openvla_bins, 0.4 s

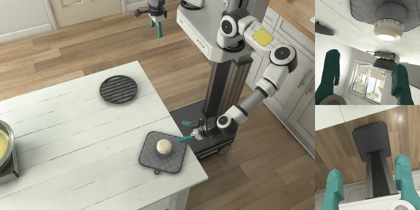R -5 -347 1279, 0 63 78, -42 -71 57, 72. L 105 110 1137, -79 19 58, -27 75 -61, 72. Camera 1092, 0 -63 -78

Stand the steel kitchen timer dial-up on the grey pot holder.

done
